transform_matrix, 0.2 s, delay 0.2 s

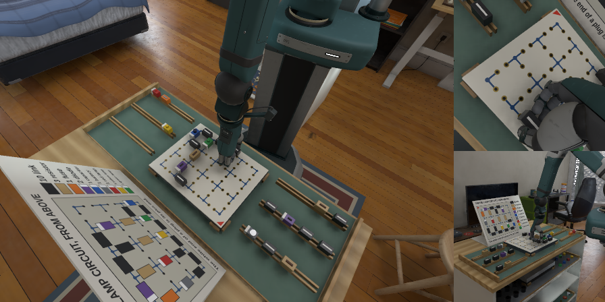R 417 -42 74, -60 9 -80, 79 -11 -60, 11, tips 18 50 120, 23 75 99, 5 77 105. Base. Camera 785 68 599, -53 -20 -83, -43 90 5
matrix: 0.143 0.790 -0.596 0.417 0.990 -0.114 0.086 -0.042 0.000 -0.602 -0.799 0.074; gripper: 0.011; thumb: 0.018 0.050 0.120; index: 0.023 0.075 0.099; middle: 0.005 0.077 0.105
base: 0.000 0.000 0.000

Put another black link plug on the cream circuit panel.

matrix: 0.143 0.791 -0.594 0.416 0.990 -0.114 0.086 -0.041 0.000 -0.601 -0.800 0.072; gripper: 0.000; thumb: 0.019 0.057 0.116; index: 0.023 0.074 0.099; middle: 0.005 0.076 0.105
